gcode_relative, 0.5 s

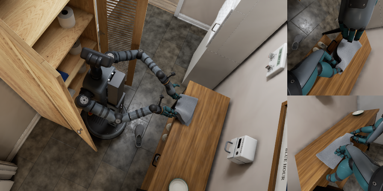R -529 -256 900, -67 -45 -59, -48 87 -11, 79, tips 15 0 124, 21 93 125, 4 94 125, -12 94 122, -28 94 108. L -560 -79 887, -98 -11 -17, -20 51 84, 1, tips 14 -37 125, 22 -52 126, 4 -53 126, -13 -47 122, -27 -49 110. Camera -346 549 2402, 4 -39 -92, -91 -39 13

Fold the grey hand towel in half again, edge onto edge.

T1 G91 G1 X4.2 Y-5.3 Z-5.6 A-17.9 B-0.6 C-9.6 S69.1
T1 M100 (thumb) 0.2 5.7 -0.2
T1 M100 (index) 0.0 -3.1 0.0
T1 M100 (middle) -0.2 -2.6 0.0
T1 M100 (ring) 0.1 -2.6 0.0
T1 M100 (little) 0.3 -3.2 1.2
T2 G91 G1 X0.0 Y0.0 Z0.0 A0.0 B0.0 C0.0 S0.0
